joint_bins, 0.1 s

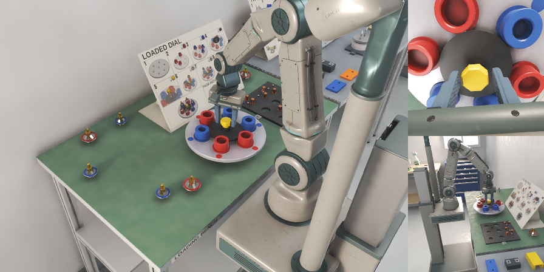R joints 5 8 -14 130 3 42 -128, 394 -105 99, -1 0 -100, 95 30 -1, 46. Torso joints 488. Base. Camera -211 710 885, 50 -58 -64, -76 -65 0

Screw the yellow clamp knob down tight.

128 128 128 128 128 128 128 62 128 128 128 128
